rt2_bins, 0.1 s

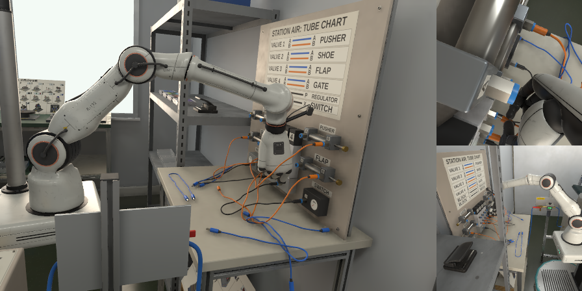R 752 -178 980, 38 69 -62, -15 -61 -78, 0, tips 24 52 154, 27 77 157, 10 65 89, -15 62 79, -32 60 72. Base. Camera 74 -988 1311, 46 85 -24, 88 -46 8

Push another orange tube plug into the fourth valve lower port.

0 129 128 128 128 128 128 255 128 128 128 128 128 128 128 128 128 128 128 128 128 128 128 128 128 128
